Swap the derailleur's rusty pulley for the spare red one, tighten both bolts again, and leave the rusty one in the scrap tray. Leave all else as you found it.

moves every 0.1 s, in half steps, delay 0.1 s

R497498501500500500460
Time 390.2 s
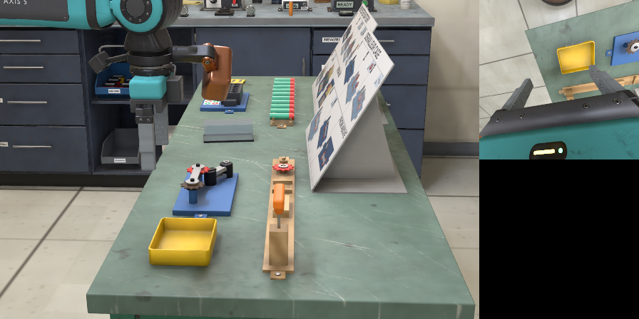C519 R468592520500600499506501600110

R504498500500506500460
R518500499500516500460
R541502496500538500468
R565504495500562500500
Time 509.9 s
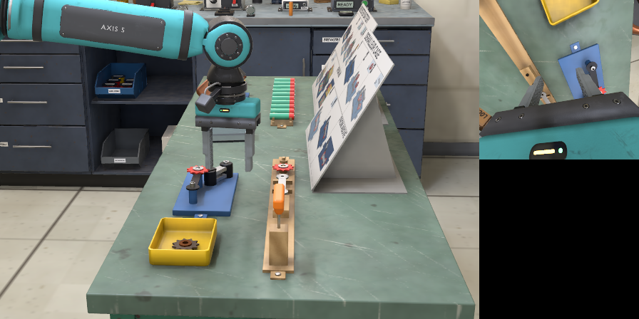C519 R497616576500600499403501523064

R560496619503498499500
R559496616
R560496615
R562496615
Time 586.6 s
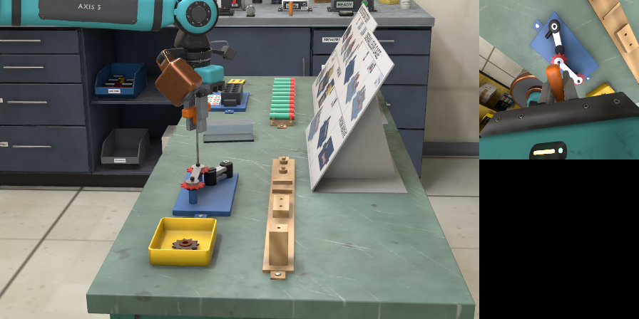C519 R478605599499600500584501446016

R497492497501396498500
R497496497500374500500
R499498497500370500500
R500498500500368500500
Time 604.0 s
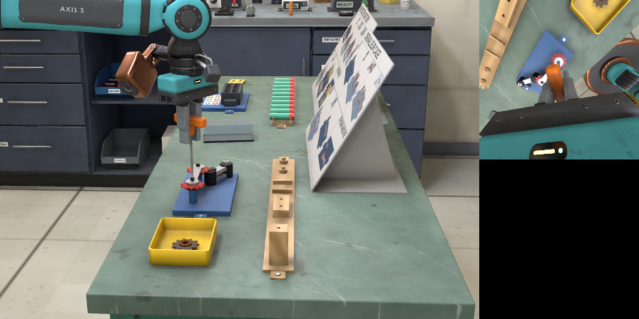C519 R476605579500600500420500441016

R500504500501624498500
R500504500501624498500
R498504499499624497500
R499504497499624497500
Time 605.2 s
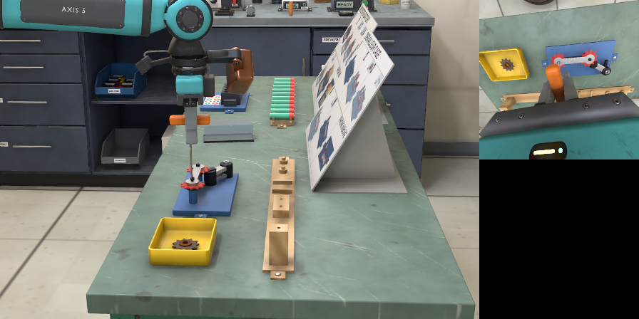C519 R477605579500600500513500599016

R499506497498624499500
R497506497498626499500
R497506497498626499500
R496506498498626499500
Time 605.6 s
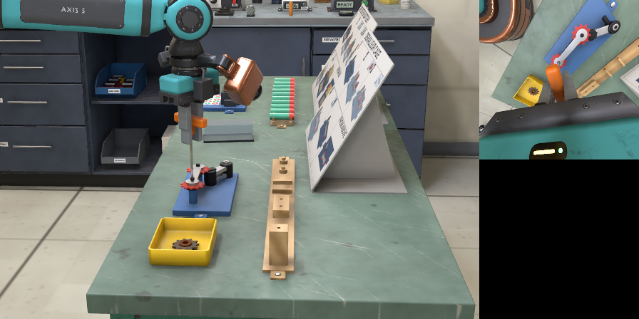C519 R477605578500600500579500561016

R496506498499624502500
R496506498499624502500
R496506498499624502500
R494506500499624502500
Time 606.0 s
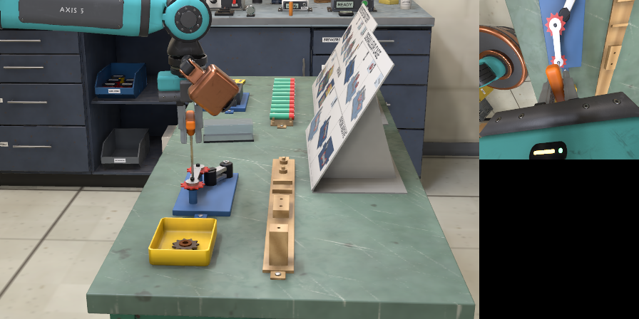C519 R477605578500600501599500487016

R496506500499624502500
R496506498499616502500
R498502499499568502500
R498500499499514502500
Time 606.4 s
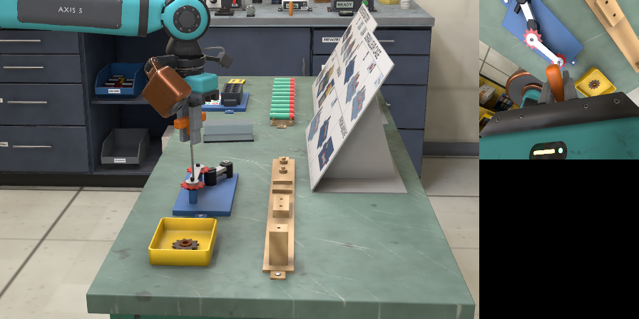C519 R476605578501600500569500428016

R498496499499472502500
R498492499500454500500
R498490499500426500500
R498492499500396500500
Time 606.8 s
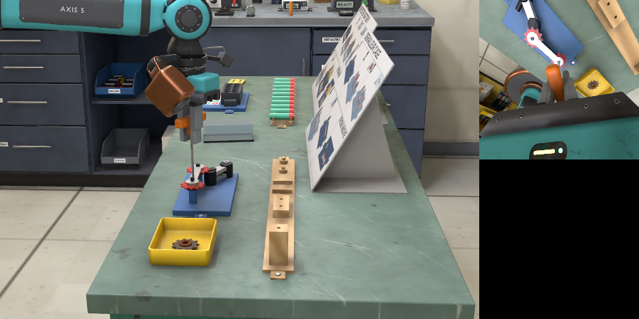C519 R476604578500600500585500448016

R498494499500376500500
R500496500500370500500
R500496500501370498500
R500498500501368498500
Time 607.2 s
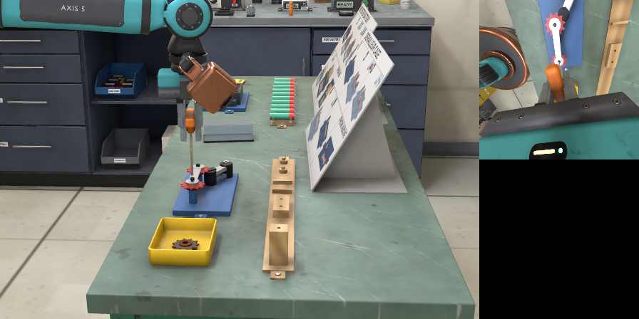C519 R477604578499600500597501525016

R498496499501368498500
R498496499500368500500
R497496501500368500500
R497498501500368500500
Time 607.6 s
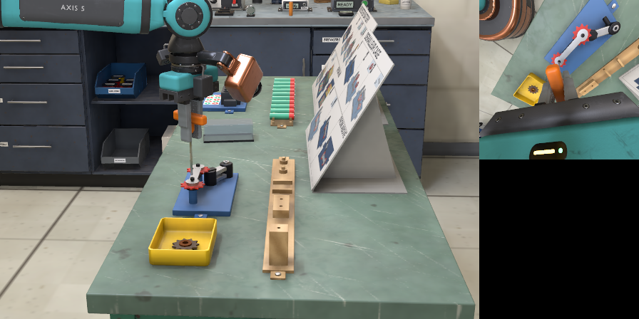C519 R477604578500600499547501588016

R497498501500368500500
R498496499500368500500
R498496499500368500500
R497496501502368501500
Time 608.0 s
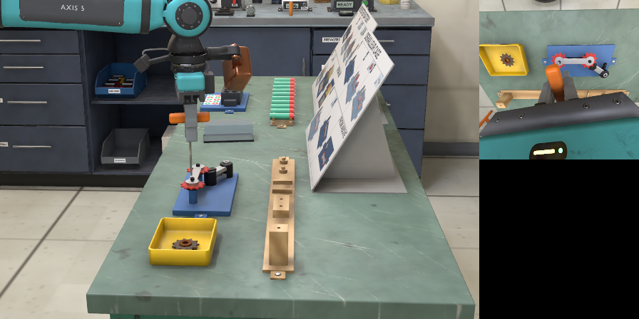C519 R477604579501600499466501594016

R496498500502370501500
R497498501499370502500
R498498499500368500500
R497498501499368502500
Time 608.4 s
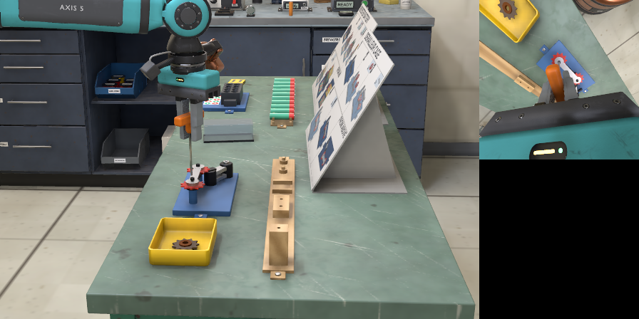C519 R477604579501600499408501538016

R496498498499368502500
R496500498499368502500
R496498498500368500500
R496498498500368500500
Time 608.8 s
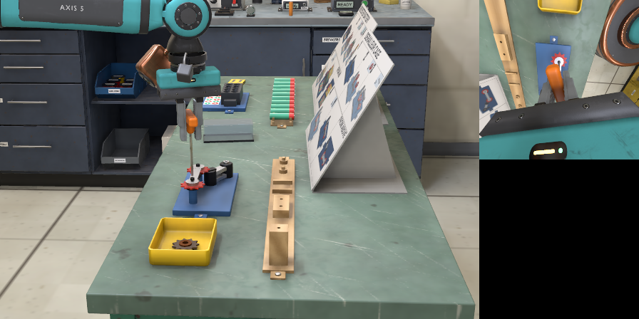C519 R476604579501600500410501457016

R496496498500368500500
R496498498499374502500
R496502498497402501500
R496504498498436499500
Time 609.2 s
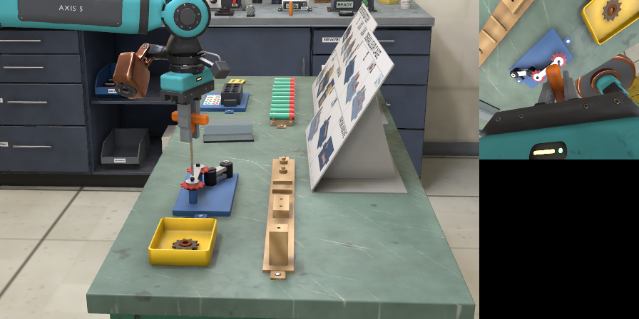C519 R476604579500600500466500406016

R496506498500468500500
R497506497500488500500
R499506497
hold
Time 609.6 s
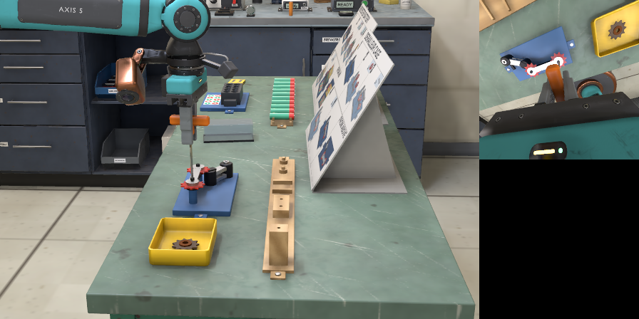C519 R475605578500600501479501402016

hold
R501498498
R501494498
hold
hold
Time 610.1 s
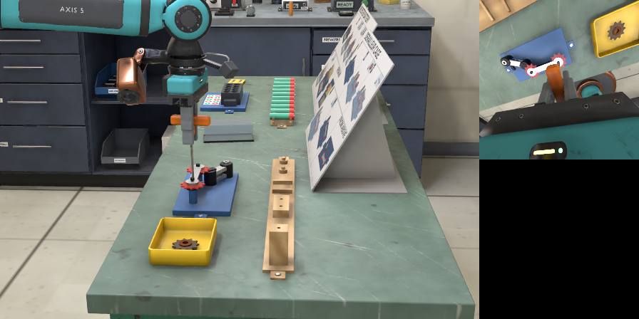C519 R476605578500600500479500402016

R496500500
R496506498
hold
hold
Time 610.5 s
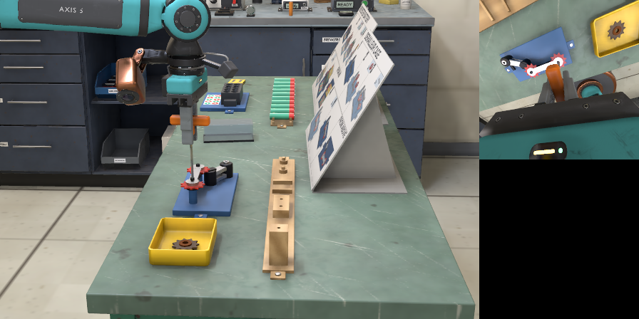C519 R475605578501600500479500402016

hold
R498498499
R499492502
R499486502
R499482502
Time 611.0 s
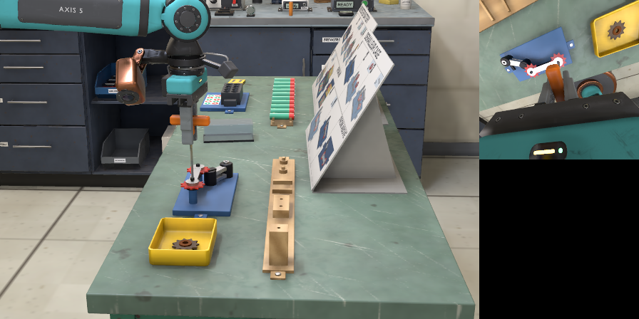C519 R476605578500600500479500402016

R498484499
R498486499
hold
R498492499
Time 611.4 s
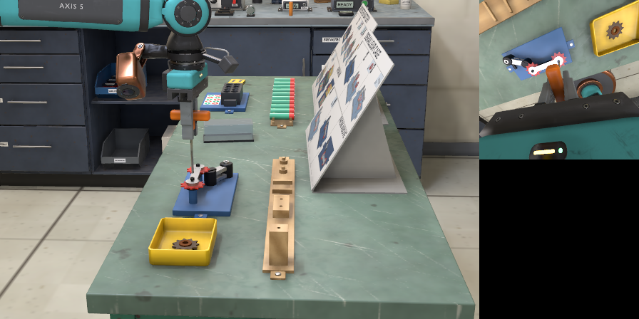C519 R476602578500600500479500402016

R499494497
hold
R496496498
hold
